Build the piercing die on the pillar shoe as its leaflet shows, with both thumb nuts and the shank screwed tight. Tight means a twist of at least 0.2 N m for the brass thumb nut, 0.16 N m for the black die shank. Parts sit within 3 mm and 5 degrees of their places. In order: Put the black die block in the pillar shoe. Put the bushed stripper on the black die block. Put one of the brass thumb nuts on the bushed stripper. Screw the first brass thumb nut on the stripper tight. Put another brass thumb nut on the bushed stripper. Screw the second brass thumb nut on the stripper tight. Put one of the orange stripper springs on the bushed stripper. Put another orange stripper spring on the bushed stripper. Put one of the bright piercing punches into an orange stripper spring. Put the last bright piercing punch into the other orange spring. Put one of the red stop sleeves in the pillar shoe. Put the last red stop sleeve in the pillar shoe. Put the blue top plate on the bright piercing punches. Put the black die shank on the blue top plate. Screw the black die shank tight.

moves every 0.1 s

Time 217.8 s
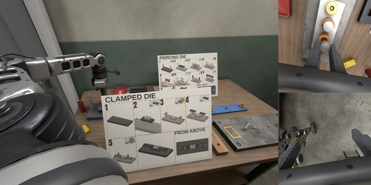C536 R620542180500600499561500420110e588519237 L452604385501600499511499401021e411539328 E552536

hold
hold
L500501501
L501501501
hold
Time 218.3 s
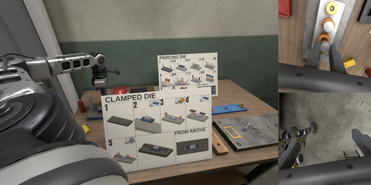C536 R620542180500600499561500420110e588518237 L452604385501600498511498401021e411538328 E552536

L500501502
L500502502
L499502500e499504498
hold
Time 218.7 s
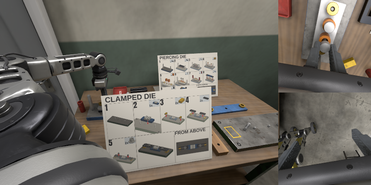C536 R620542180500600499561500420110e588518237 L452605385501600498511498401021e411539328 E552536

hold
hold
L500504500
L500508500
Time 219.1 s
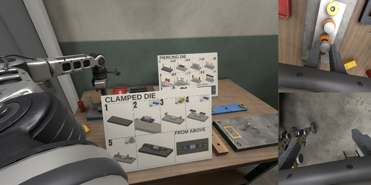C536 R620542180500600499561500420110e588518237 L452606385501600499511498401021e411539328 E552536

L500510501
L500510500
L500506500
hold
